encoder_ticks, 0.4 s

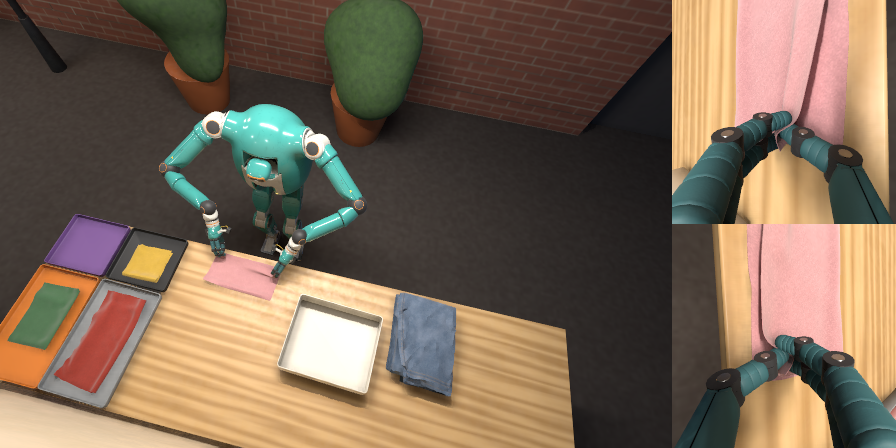R joints 42 49 -53 114 -150 58 -116, 491 -106 834, 58 34 -74, 79 0 62, 0, tips 0 -3 145, 12 0 146, -12 6 147. L joints 43 58 -52 107 -133 45 -131, 525 174 835, 56 -38 -74, -79 5 -62, 0, tips 0 4 145, 12 -1 146, -12 -5 147. Torso joints 486. Base. Camera 1098 512 2483, -48 -6 -87, -23 97 5
2527,2602,1450,3350,345,2708,732,0,0,-3,145,12,0,146,-12,6,147,2541,2711,1459,3263,532,2555,560,0,0,4,145,12,-1,146,-12,-5,147,486,0,0,2048

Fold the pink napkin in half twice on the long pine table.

2532,2605,1452,3351,352,2711,731,40,0,-30,146,12,28,146,-12,28,146,2548,2708,1458,3257,538,2556,556,40,0,30,145,12,-28,147,-12,-27,147,486,0,0,2048
